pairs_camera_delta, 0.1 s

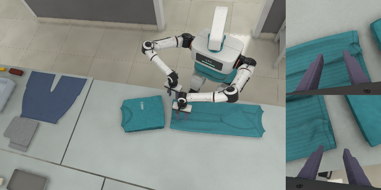R 245 9 1815, 13 52 85, -84 -40 37, 48. L 292 179 1709, 11 63 77, -93 -20 29, 48. Base. Camera 2540, -18 -44 -88

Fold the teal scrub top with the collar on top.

R: position x=+6 y=+9 z=+2 rotation rx=-2.2 ry=-3.3 rz=-5.3 | L: position x=-17 y=+9 z=+9 rotation rx=-2.2 ry=-1.9 rz=-1.4 | base forward=+0 left=+0 turn_left=+0.0
